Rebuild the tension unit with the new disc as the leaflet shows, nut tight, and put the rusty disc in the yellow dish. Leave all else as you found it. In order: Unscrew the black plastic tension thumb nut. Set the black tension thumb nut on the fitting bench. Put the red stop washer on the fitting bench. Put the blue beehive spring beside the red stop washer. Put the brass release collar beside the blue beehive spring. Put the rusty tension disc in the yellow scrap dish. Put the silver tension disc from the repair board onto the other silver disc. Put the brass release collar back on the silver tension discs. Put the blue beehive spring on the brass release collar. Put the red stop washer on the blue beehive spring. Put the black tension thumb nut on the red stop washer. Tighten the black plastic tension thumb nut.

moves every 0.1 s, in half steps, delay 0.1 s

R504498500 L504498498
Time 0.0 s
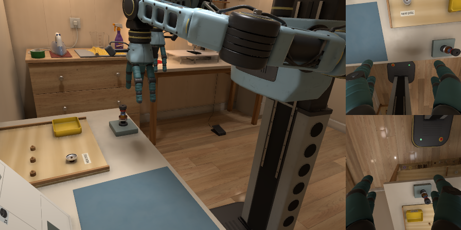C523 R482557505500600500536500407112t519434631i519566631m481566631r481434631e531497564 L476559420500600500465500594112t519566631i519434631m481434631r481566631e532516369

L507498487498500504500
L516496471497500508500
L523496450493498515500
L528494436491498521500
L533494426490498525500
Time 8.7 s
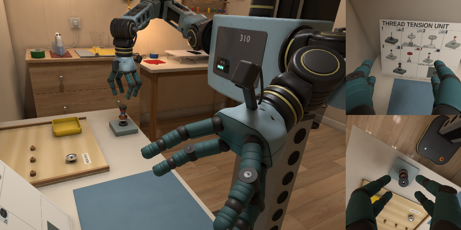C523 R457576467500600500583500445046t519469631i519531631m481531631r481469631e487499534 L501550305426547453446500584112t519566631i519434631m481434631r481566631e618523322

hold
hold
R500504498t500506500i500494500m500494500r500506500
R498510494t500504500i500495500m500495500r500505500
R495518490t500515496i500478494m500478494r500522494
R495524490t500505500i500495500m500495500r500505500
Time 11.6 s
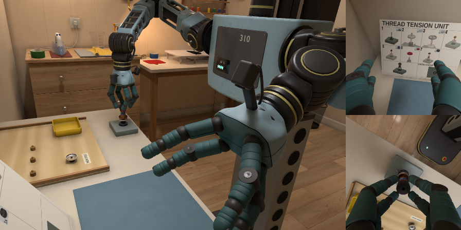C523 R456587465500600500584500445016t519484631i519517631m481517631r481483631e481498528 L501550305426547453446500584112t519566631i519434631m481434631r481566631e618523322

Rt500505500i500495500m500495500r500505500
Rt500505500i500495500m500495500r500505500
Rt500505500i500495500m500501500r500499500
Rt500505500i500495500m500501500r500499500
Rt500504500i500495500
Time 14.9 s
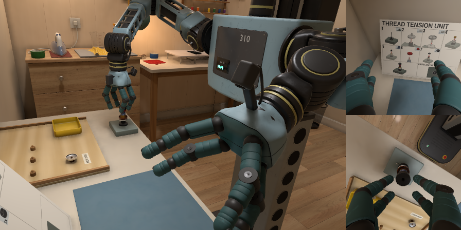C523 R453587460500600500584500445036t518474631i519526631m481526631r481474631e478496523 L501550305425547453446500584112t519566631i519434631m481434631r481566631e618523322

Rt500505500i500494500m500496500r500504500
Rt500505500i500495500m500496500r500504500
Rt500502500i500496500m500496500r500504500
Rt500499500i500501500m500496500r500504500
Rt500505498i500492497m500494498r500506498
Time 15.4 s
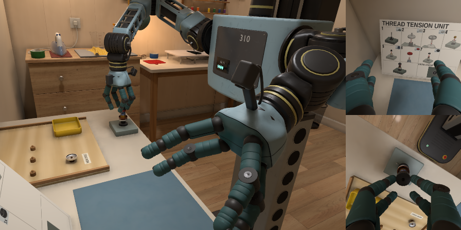C523 R453587460500600500584500445025t518479631i519520631m481520631r481480631e478496523 L501550305425547453446500584112t519566631i519434631m481434631r481566631e618523322

Rt500516494i500478491m500481492r500519492
Rt500524489i500466482m500470484r500530484
Rt500525489i500464480m500472484r500528484
Rt500525489i500464480m500481489r500519489
Rt500523490i500465481m500482490r500518490
Ri500466483m500484491r500516491
Rt500521491i500467483m500485491r500515491
Rt501520492i500469485m500486492r500514492
Ri500470486m500487493r500513493
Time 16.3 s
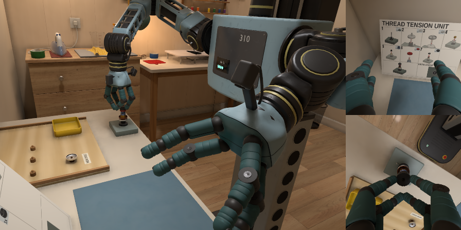C523 R453587460500600500584500445021t518482630i519519631m481505626r481495626e478496523 L501550305426547453446500584112t519566631i519434631m481434631r481566631e618523322

Rt500519492i500471486m500488493r500512493
Rt500518493i500472487m500489494r500511494
R502500500500494500500
R504500500500486500500
R504500500500478500500i500473488m500490495r500510495
R506500500500470500500
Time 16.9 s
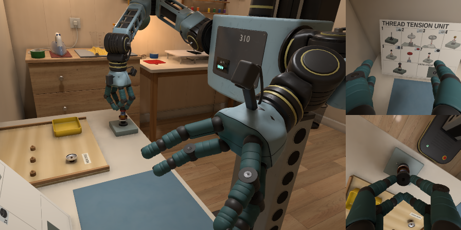C523 R453587460500600500585500447021t519481630i519519631m481505626r481495626e477496523 L501550305426547453446500584112t519566631i519434631m481434631r481566631e618523322

R508500499500462500500
R508500499500454500500
R510500499500450500500t500517494i500474488
R510500499500448500500
R510500501500452500500
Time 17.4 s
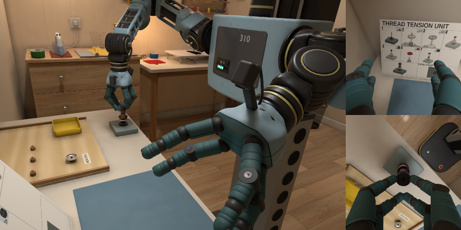C523 R454587460500600500595500470021t519482630i519519631m481506626r481494626e477496523 L501550305426547453446500584112t519566631i519434631m481434631r481566631e618523322

R510500501500456500500i500474489m500491495r500509495
R508500501500464500500t499516494i500475489m500492496
R506500502500472500500r500508496
R506500502498482500500
hold
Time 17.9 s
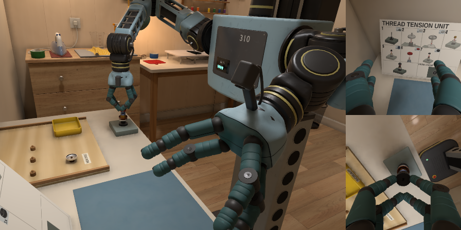C523 R456587460500600500600500498021t518481630i519519631m481506626r481494626e477497524 L501550305426547453446500584112t519566631i519434631m481434631r481566631e618523322

hold
R502500502
hold
hold
R504500502500492500500
R504500502500484500500e498506502
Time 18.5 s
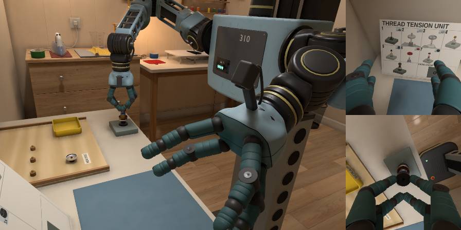C523 R456587460500600500600500502021t518481630i519519631m481506626r481494626e478497524 L501550305426547453446500584112t519566631i519434631m481434631r481566631e618523322

R506500502500470500500
R508500503500458500500
R510500503500444500500
R512500505500432500500
R513500507500424500500
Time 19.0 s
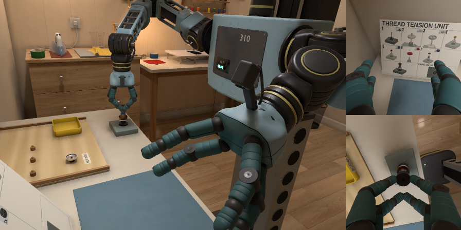C523 R457587460500600500597500522021t518481630i519519631m481506626r481494626e478498525 L501550305425547453446500584112t519566631i519434631m481434631r481566631e618523322

R513500509500420500500
R513500509500420500500
R513500511500420500500
R511500511500420500500
R511500513500420500500e509520519
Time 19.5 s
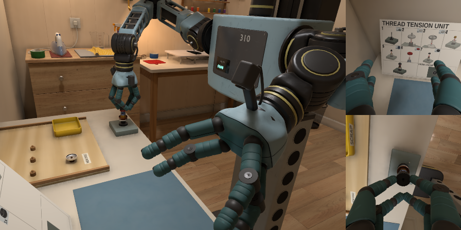C523 R459587461500600500573500568021t518481630i519519631m481506626r481494626e479499527 L501550305425547453446500584112t519566631i519434631m481434631r481566631e618523322

R509500513500420500500
R507500514500420500500
R505500516500420500500
R503500516500420500500
R503498516500420500500
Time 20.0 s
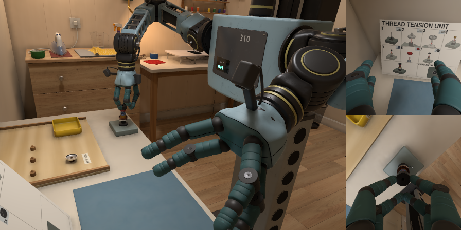C523 R460587463500600500528500596021t518481630i519519631m481506626r481494626e481503531 L501550305425547453446500584112t519566631i519434631m481434631r481566631e618523322

R501498516500420500500
R499498516500420500500
R499500514500420500500
R497500514500420500500
R495498514500420500500t501516495i500476490m500493496
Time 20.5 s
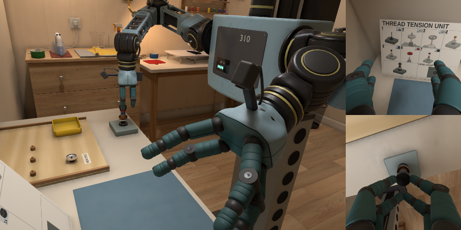C523 R460587465500600500475500597021t518481630i519519631m481506626r481494626e483506534 L501550305425547453446500584112t519566631i519434631m481434631r481566631e618523322

R495498514500420500500
R493498513500420500500e507520512
R493498513500420500500t500515495i500478491m500493497r500506497
R491498511500420500500i500479491m500494497r500505497
R491498511500420500500t499514495i500480492m500496498r500504498
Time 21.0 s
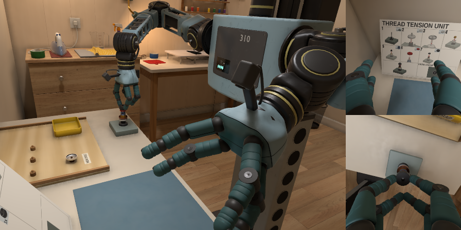C523 R459587468501600500429500570021t519481631i519518631m481506626r481494626e484509536 L501550305425547453446500584112t519566631i519434631m481434631r481566631e618523322

R491500509500420502500t499513495i500481492
R491500509500420502500m500497499r500504499
R488500507500420502500t500513496
R488500505500420500500t500514496i500479492m500495498r500505498
R488500505500420500500
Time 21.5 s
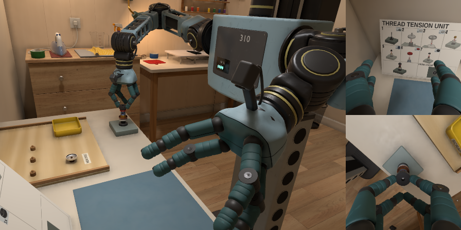C523 R457587469500600500403500524022t519481631i519519631m481507627r481494627e485511537 L501550305425547453446500584112t519566631i519434631m481434631r481566631e618523322

R488498503500418500500
R490498501500418500500t500512496i500482493m500497499r500503499
R490498501500418500500t500511497i500484494m500499500r500501500
R490498499500420500500t500509497i501485495m500501500r500499500
R490498499500420500500t499508497i501487495m500502500r500498500
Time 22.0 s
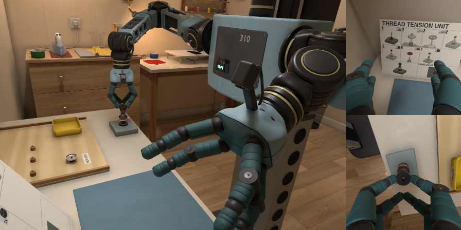C523 R454587469500600500404500471022t519481631i519519631m481507627r481494627e484509536 L501550305426547453446500584112t519566631i519434631m481434631r481566631e618523322

R492500497500422500500t499507498i501488496m500503501r500496501
R492500495500428500500t499506498i501488496m500503501
R492500495500436500500t500508497i501484494m500499499r500501499
R494500496500448502500t500510497i501481493m500496498r500504498
R496500496500462500500t500511496i501480492m500494497r500506497
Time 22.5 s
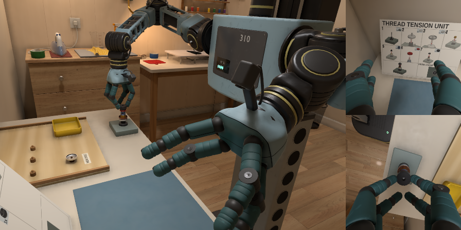C523 R452587468500600500430501428022t518481631i519520631m481510628r481490628e482506533 L501550305426547453446500584112t519566631i519434631m481434631r481566631e618523322

R498500498500476500500t500513495i501478491m500493497r500507497
Ri501478491
Rt500512496i501479491m500495498r500505498
Ri501479491
hold
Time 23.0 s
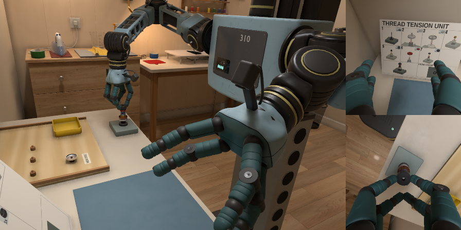C523 R452587467500600501444501417022t519482631i519520631m481506626r481494626e481505532 L501550305425547453446500584112t519566631i519434631m481434631r481566631e618523322

hold
Rt500506498i501489497m500498499r500502499
Rt500501500i500501500m500500499r500500499
Rt500498500i500502500m500502500r500498500
Rt500496500i500504500m500504501r500496501
Rt500493500i500506500m500511502r500489502
R502498502m500513503r500487503
Rt500498500i500502500m500512503r500488503
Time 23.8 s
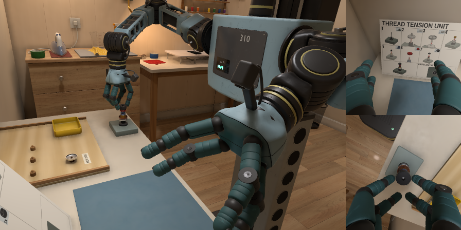C523 R452587467500600501444501417033t519475631i519525631m481513628r481487628e481505532 L501550305426547453446500584112t519566631i519434631m481434631r481566631e618523321

Rm500509503r500491503
R502500502500506500500
R504500504500520500500m500504501r500496501
R506500506500542500500e505512510
R509498507500564502500
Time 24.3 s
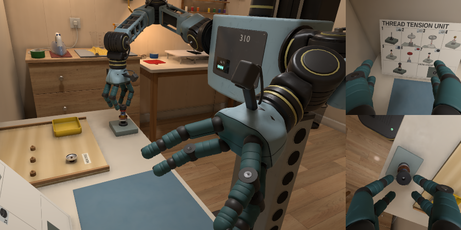C523 R452587467500600501440501420035t519474631i519526631m481524631r481476631e482505532 L501550305426547453446500584112t519566631i519434631m481434631r481566631e618523322

R513498509500588502500
R517498509500610500500
R521498509500628500500
R523498506500638500500
R524500502500642500500
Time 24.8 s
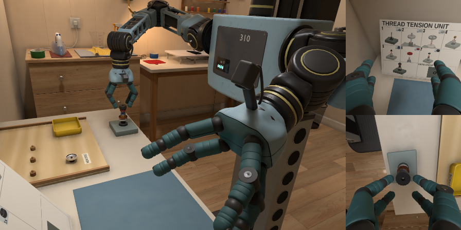C523 R455587469500600500404500473035t519474631i519526631m481525631r481475631e483508535 L501550305425547453446500584112t519566631i519434631m481434631r481566631e618523322

R524500498500644500500e507510508
R524502494500644500500
R521500490500644500500
R519500487500644500500
R517498483500644500500
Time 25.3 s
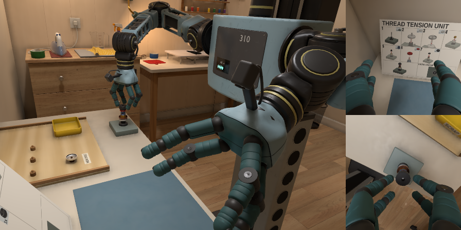C523 R459587468500600500422500563035t519474631i519526631m481525631r481475631e485509536 L501550305426547453446500584112t519566631i519434631m481434631r481566631e618523322

R513498481500644500500
R509498479500642500500
R505498480500642500500e482476477
R500498478500644502500
R497500480500644502500
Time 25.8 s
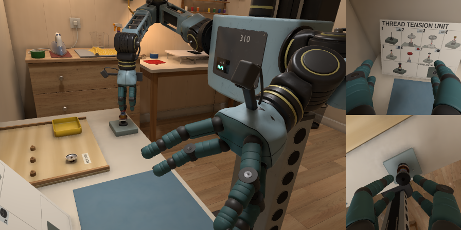C523 R461587464501600500507500600035t519474631i519526631m481525631r481475631e482504532 L501550305426547452446500584112t519566631i519434631m481434631r481566631e618523321

R491500483500644500500
R487500483498644500500
R485500485498644500500
R481500489498644500500
R479500493500644500500e491486481
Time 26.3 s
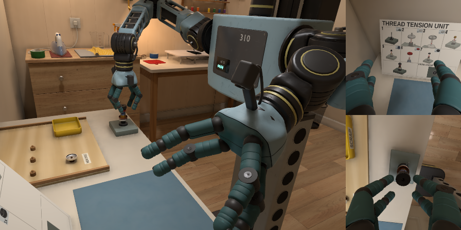C523 R458587460500600500586500552035t519474631i519526631m481525631r481475631e479499527 L501550305426547453446500584112t519566631i519434631m481434631r481566631e618522322

R478498498500644500500
R478498504500644500500
R480498507500642502500
R481498511500642502500
R483500515500642500500
